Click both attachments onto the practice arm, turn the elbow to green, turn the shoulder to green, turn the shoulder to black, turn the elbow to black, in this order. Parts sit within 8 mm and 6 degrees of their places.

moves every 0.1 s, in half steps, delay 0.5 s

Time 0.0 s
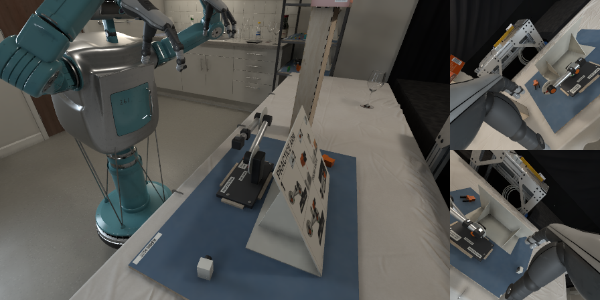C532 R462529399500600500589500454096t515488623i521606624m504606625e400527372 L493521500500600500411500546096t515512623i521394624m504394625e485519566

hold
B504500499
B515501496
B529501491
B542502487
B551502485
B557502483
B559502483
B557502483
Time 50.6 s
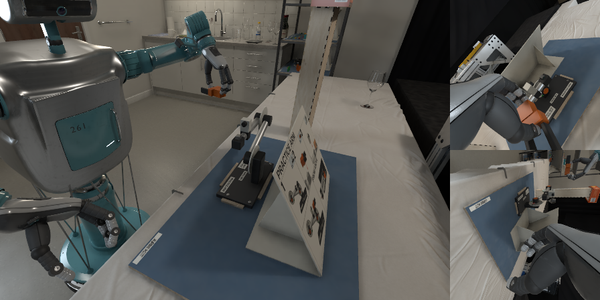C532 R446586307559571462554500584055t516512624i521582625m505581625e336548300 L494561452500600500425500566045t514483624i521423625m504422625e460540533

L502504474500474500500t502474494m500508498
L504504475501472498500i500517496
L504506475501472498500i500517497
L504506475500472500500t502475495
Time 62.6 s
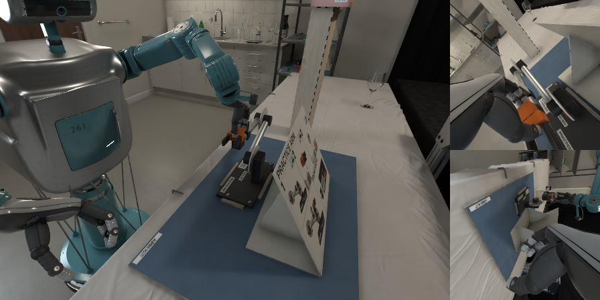C532 R446586307559571462554500584055t516512624i521582625m505581625e336548300 L512582411499600499459498409045t515484624i521424625m504423625e472522453

hold
L504514502496502503500
L504516502
L504516502494500503500
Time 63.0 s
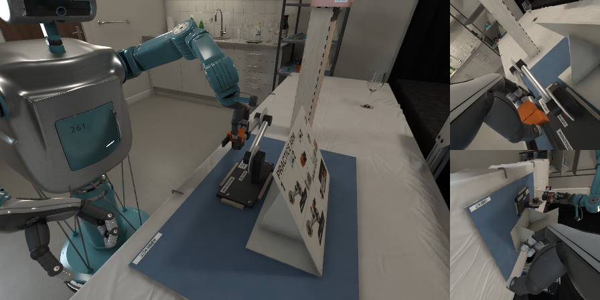C532 R446586307559571462554500584055t516512624i521582625m505581625e336548300 L512583411499600499460499409045t515484624i521424625m504423625e472522453

L504518502
L503520504
L503522504
hold
L504522502
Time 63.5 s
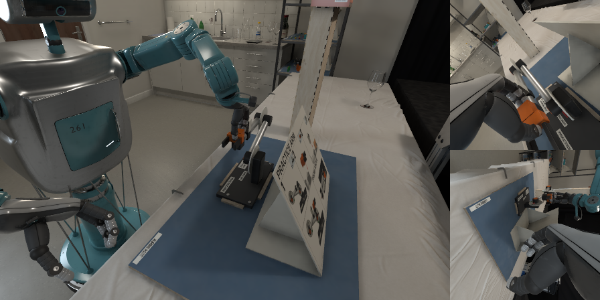C532 R446586307560571462554500584055t516512624i521582625m505581625e336548300 L512583411500600499459499409045t515484624i521424625m504423625e472523453

L504522502493502505500
hold
hold
hold
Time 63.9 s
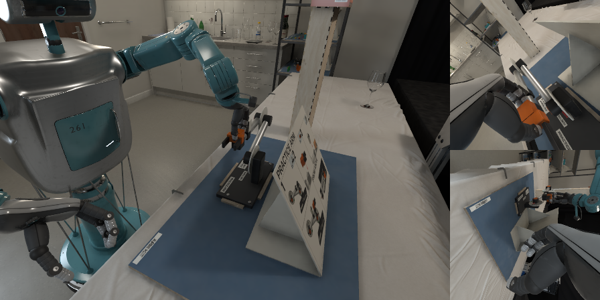C532 R446586307560571462554500584055t516512624i521582625m505581625e336548300 L512583411500600499460499408045t515484624i521424625m504424625e473523453

L503520504
L503518504
L503516504494500503500
L503514504
L504512502496502503500
L504508502
L504506502
L504504502
L504500502497500501500
L504498502
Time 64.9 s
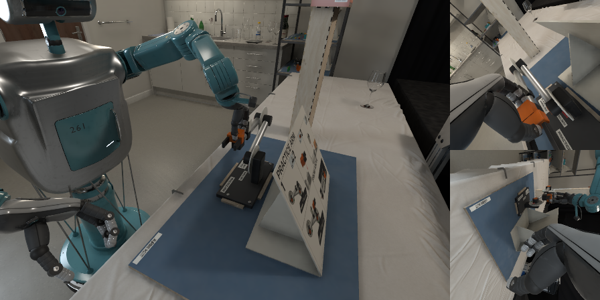C532 R446586307559571462554500584055t516512624i521582625m505581625e336548300 L512583411500600499460499408045t515484624i521424625m504424625e473523453

L504496502
L502494501
L502494501
hold
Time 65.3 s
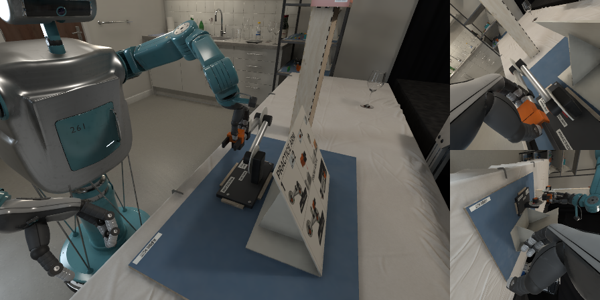C532 R446586307559571462554500584055t516512624i521582625m505581625e336548300 L512583411500600499460499409045t515484624i521424625m504424625e473523453

L502496501
hold
hold
L502496501
hold
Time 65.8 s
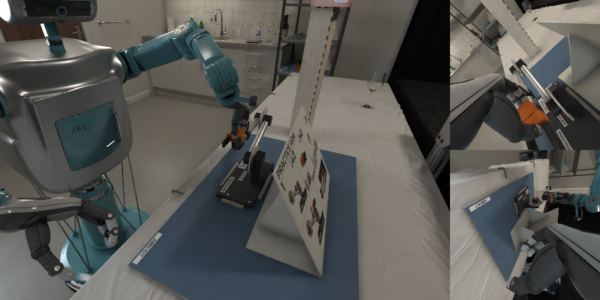C532 R446586307559571462554500584055t516512624i521582625m505581625e336548300 L512583411499600498460498409045t515484624i520424625m504423626e473522453

L502494501
hold
L502496501
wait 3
L500498500t503461488i500524494m500513496
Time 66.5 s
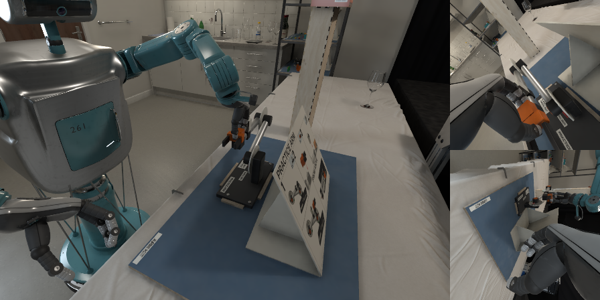C532 R446586307559571462554500584055t516512624i521582625m505581625e336548300 L512582411499600498460498409045t515484624i520424625m504423626e472522454

L500496500t503460487i500525494
L500492500
L500488500
L500486500
L500486500
